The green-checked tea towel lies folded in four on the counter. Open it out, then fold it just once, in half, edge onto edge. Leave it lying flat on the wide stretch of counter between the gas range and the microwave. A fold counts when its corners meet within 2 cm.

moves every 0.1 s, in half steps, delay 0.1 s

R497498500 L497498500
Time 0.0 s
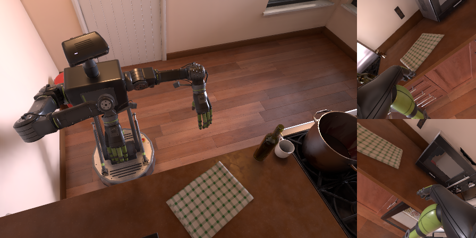C554 R445720367500600500530500405096t515488623i521606624m504606625r487607622l472604602e365681366 L530719411500600500470500595096t515512623i521394624m504394625r487393622l472396602e528719491

R497494500 L497494500
R497484500e503486502 L497484500e500488500
R498470503e503472500 L496470502e500474500
R498458503e503460500 L496456502e500462500
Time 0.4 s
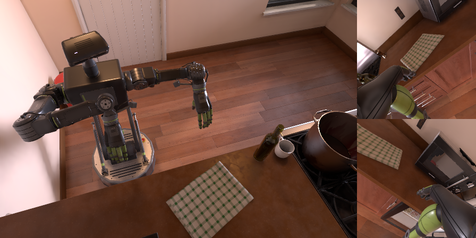C554 R445717367500600500530500405096t515488623i521606624m504606625r487607622l472604602e365680366 L530717411500600500470500595096t515512623i521394624m504394625r487393622l472396602e528718491

R497450500e503454502 L497448500e500454500
R497448500e502452504 L497446500e501452498
R496452502e503456502 L499452502e500458500
R496458502e503460500 L499456502e500462500
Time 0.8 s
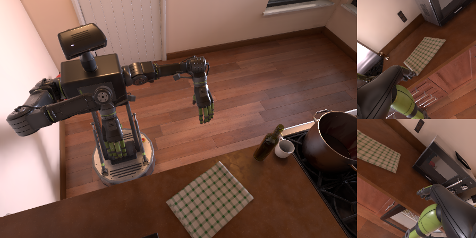C554 R445707367500600500530500405096t515488623i521606624m504606625r487607622l472604602e365670367 L530706411500600500470500595096t515512623i521394624m504394625r487393622l472396602e528708491

R497460500e503460500 L497458500e499462502
R497456500e503456502 L496454502e500460500
R497456500e503458502 L496456502e500462500
R496458502e503462500 L496458502e500464500
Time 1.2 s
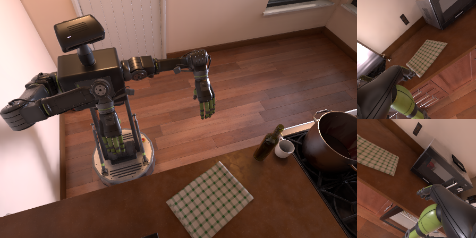C554 R445698367500600500530500405096t515488623i521606624m504606625r487607622l472604602e365661367 L530697411500600500470500595096t515512623i521394624m504394625r487393622l472396602e528698491

R496458502e503460500 L497458500e499462502
R496458502e503458500 L499458502e499462502
R499458502e504458501 L499458502e499462502
R499464502e503462500 L496462502e499466502
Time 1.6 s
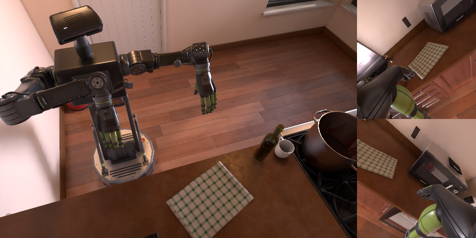C554 R445689367500600500530500405096t515488623i521606624m504606625r487607622l472604602e365652366 L530688411500600500470500595096t515512623i521394624m504394625r487393622l472396602e528690491

R496474502e504470498 L496474502e499476502
L496488502
R496496502
L496496502
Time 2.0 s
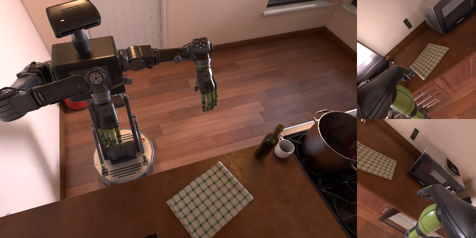C554 R445685367500600500530500405096t515488623i521606624m504606625r487607622l472604602e365646366 L530684411500600500470500595096t515512623i521394624m504394625r487393622l472396602e528684491

hold
hold
E501499
E511487
E528467
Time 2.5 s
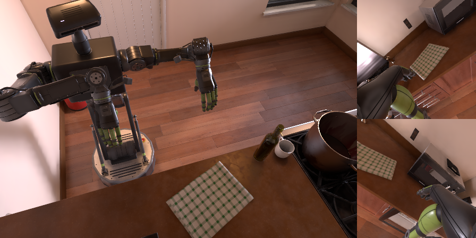C554 R445685367500600500530500405096t515488623i521606624m504606625r487607622l472604602e365646366 L530684411500600500470500595096t515512623i521394624m504394625r487393622l472396602e528684491

E540452
E537455
hold
hold
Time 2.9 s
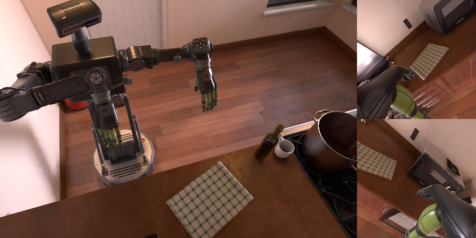C554 R445685367500600500530500405096t515488623i521606624m504606625r487607622l472604602e365646366 L530684411500600500470500595096t515512623i521394624m504394625r487393622l472396602e528684491

hold
hold
hold
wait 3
R500500506503500497500
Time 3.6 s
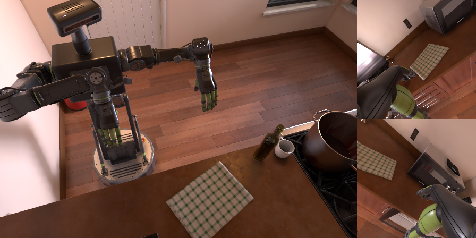C554 R445685367500600500530500405096t515488623i521606624m504606625r487607622l472604602e365646366 L530684411500600500470500595096t515512623i521394624m504394625r487393622l472396602e528684491

R501506513509500494500e499504499
R504510518517500492500
R507514527524500490500e494508494
R510516535531502486500e493510493
